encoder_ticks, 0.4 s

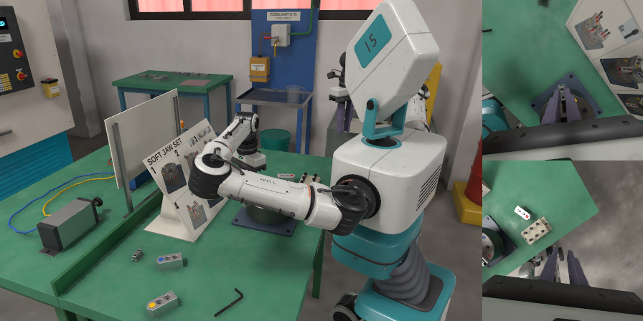R joints 133 67 -94 113 121 -115 75, 329 -316 227, 0 0 -100, -38 -92 0, 24. L joints 111 41 -94 109 108 -94 -31, 409 158 107, 0 0 -100, 99 -16 0, 13. Torso joints 279. Base. Camera -234 885 697, 61 -67 -42, -74 -67 -2
3559,2807,981,3330,3430,736,2904,24,3307,2512,977,3289,3277,979,1696,13,279,0,0,2048

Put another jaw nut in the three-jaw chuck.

3559,2807,981,3331,3430,736,2904,24,3304,2474,985,3285,3282,985,1731,0,279,0,0,2048
